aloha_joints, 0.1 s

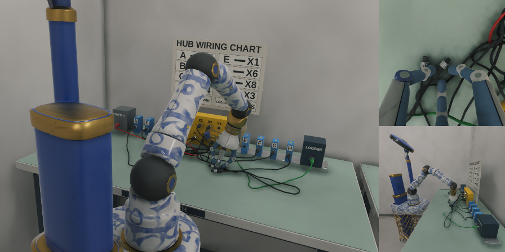R joints -7 38 -9 89 24 60 -29, 559 72 19, -7 26 -96, 96 27 0, 27, tips 0 -22 147, 19 11 146, -18 10 147. Torso joints 473. Base. Camera -485 -437 545, 81 51 -31, 55 -83 6
[-0.124, 0.668, -0.156, 1.548, 0.413, 1.048, -0.508, 0.19, 0.000, -0.022, 0.147, 0.019, 0.011, 0.146, -0.018, 0.010, 0.147, 0.473, 0.000, 0.000, 0.000]

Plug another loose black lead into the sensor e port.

[-0.129, 0.682, -0.160, 1.530, 0.405, 1.066, -0.496, 0.16, 0.000, -0.017, 0.147, 0.016, 0.009, 0.146, -0.015, 0.007, 0.147, 0.472, 0.000, 0.000, 0.000]
